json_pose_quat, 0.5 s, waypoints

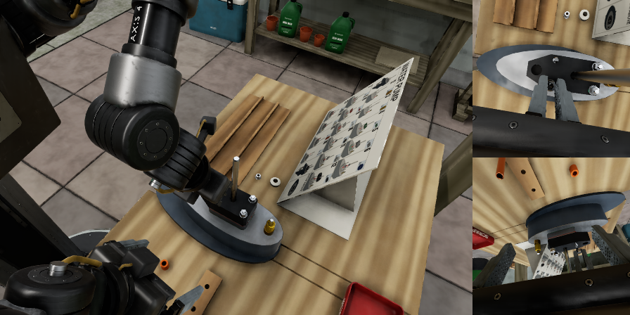R 469 -10 992, 17 56 -81, -96 29 0, 110. L 469 172 965, 9 41 -91, 97 -24 -1, 12. Base. Camera 602 -128 1468, -18 61 -77, 94 34 5
{"right": {"position": [0.469, -0.010, 0.992], "rotation": [0.249, -0.565, 0.765, 0.185], "gripper": 0.110}, "left": {"position": [0.469, 0.172, 0.965], "rotation": [0.138, -0.768, -0.602, -0.167], "gripper": 0.012}, "base": [0.000, 0.000, 0.000]}

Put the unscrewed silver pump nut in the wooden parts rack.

{"right": {"position": [0.469, -0.009, 0.992]}, "left": {"position": [0.448, 0.192, 0.974], "rotation": [0.082, -0.890, -0.424, -0.147], "gripper": 0.000}}
